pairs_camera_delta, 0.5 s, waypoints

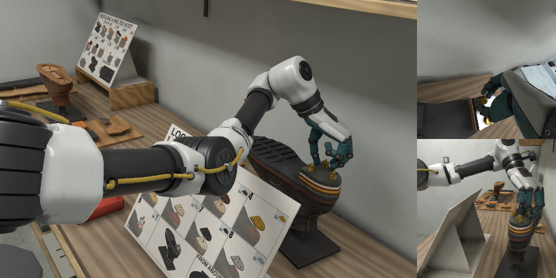R 271 51 875, -4 90 44, 98 12 -15, 21, tips 15 29 124, 24 65 125, 6 64 125, -10 41 66, -21 39 59. Base. Camera 658, 4 -90 -44

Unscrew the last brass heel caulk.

position x=+0 y=+1 z=+0 rotation rx=-0.1 ry=-1.6 rz=-0.7 grip=-9 thumb thumb_x=+0 thumb_y=+1 thumb_z=+0 index index_x=-1 index_y=-5 index_z=+0 middle middle_x=+0 middle_y=-7 middle_z=+0 ring ring_x=+0 ring_y=+0 ring_z=+0 little little_x=+0 little_y=+0 little_z=+0 | base forward=+0 left=+0 turn_left=+0.0
